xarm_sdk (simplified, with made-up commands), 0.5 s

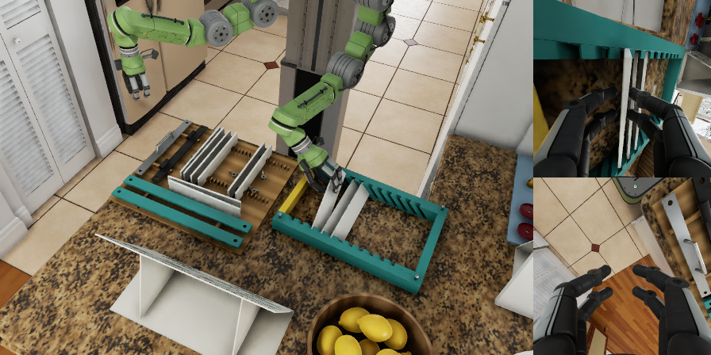R 433 -448 136, 0 0 -100, 53 85 0, 29, tips 18 -23 147, 18 23 147, -18 23 147, -18 -22 146. L 456 278 49, 4 71 -70, 4 70 71, 13, tips 18 15 147, 18 -14 147, -18 -15 147, -18 14 147. Base. Camera 1399 477 1053, -63 -28 -72, -44 90 3
right.set_servo_cartesian([432.5, -447.7, 135.5, 179.9, 0.1, 148.1])
right.set_gripper_position(198)
right.move_thumb(18.4, -22.6, 146.7)
right.move_index(18.4, 22.8, 146.5)
right.move_middle(-18.4, 22.8, 146.5)
right.move_ring(-18.4, -22.4, 146.2)
left.set_servo_cartesian([455.6, 278.3, 48.9, 134.4, -0.1, 176.9])
left.set_gripper_position(89)
left.move_thumb(18.2, 14.8, 146.7)
left.move_index(18.4, -14.4, 147.0)
left.move_middle(-18.4, -15.0, 147.1)
left.move_ring(-18.4, 14.4, 146.8)
base.move(0.0, 0.0, 0.0)

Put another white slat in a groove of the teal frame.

right.set_servo_cartesian([432.3, -448.0, 135.4, 179.9, 0.1, 148.1])
right.move_index(18.4, 22.7, 146.2)
right.move_middle(-18.4, 22.7, 146.2)
right.move_ring(-18.4, -22.7, 146.3)
left.set_servo_cartesian([442.5, 249.6, 78.5, 133.7, -4.4, 180.2])
left.set_gripper_position(97)
left.move_thumb(18.2, 15.3, 146.6)
left.move_index(18.4, -15.2, 147.0)
left.move_middle(-18.4, -15.8, 147.0)
left.move_ring(-18.4, 15.2, 146.8)
base.move(0.0, 0.1, 0.0)
